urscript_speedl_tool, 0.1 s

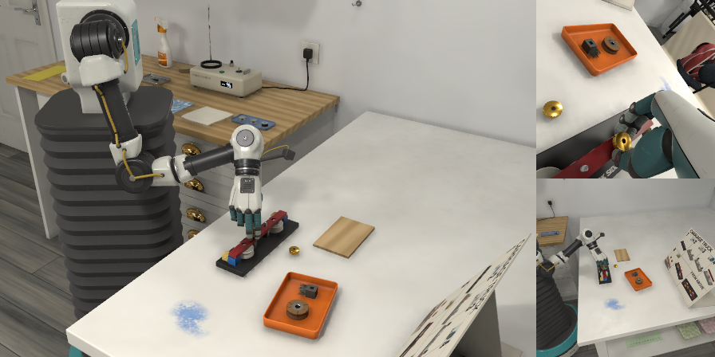R -32 764 1156, 0 100 0, 0 0 -100, 18, tips 14 30 124, 24 62 125, 6 62 125, -10 43 56, -22 42 51. Base. Camera 825, 0 47 88, 100 -1 0

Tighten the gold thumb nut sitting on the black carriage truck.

speedl(in_tool([0.000, 0.000, 0.000, 0.00, 0.00, 0.00]), a=5)
rq_move(248)
set_thumb([0.000, -0.021, 0.010])
set_index([0.001, 0.010, 0.010])
set_middle([0.001, 0.010, 0.010])
set_ring([0.000, 0.000, 0.000])
set_little([0.000, 0.000, 0.000])
set_base([0.000, 0.000, 0.00])
